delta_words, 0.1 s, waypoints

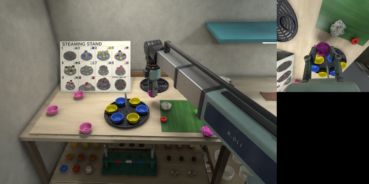R 60 552 854, 0 100 0, 34 0 -94, 41. Base. Camera 1456, -1 55 84, 100 3 0

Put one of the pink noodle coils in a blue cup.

R left 55 up 2 ccw 1 tipleft 1 close 4 B500500500
